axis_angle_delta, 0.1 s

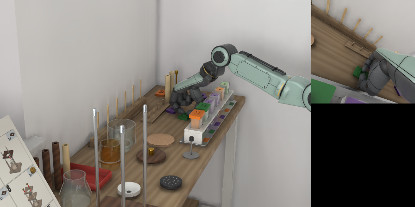R 493 315 6, 0 0 -100, 77 64 0, 2, tips 22 40 129, 25 68 130, 8 53 78, -14 50 70. Base. Camera -1054 955 681, 88 -30 -35, -32 -95 1

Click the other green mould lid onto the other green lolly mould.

position: 0.0 0.0 0.1; rotation: -0.87 0.38 -0.32 0.1; gripper: 0.0; thumb: 0.0 0.3 -0.2; index: 0.0 -0.3 -0.1; middle: 0.0 0.0 0.0; ring: 0.0 0.0 0.0
base: 0.0 0.0 0.0
